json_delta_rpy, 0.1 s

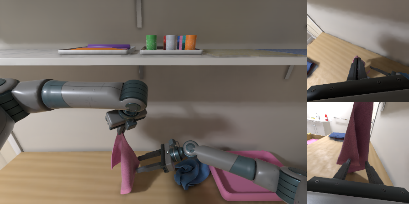R 613 67 891, 3 93 -38, 100 -3 0, 57. L 610 137 1093, 48 33 -81, 57 -82 -1, 3. Base. Head 0 25. Camera 148 0 1445, 90 0 -43, 0 -100 0

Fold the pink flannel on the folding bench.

{"right": {"position": {"x": 0.3, "y": 1.9, "z": -0.1}, "rotation": {"roll": 0.0, "pitch": 0.0, "yaw": 2.5}}, "left": {"grip": 0.01}}
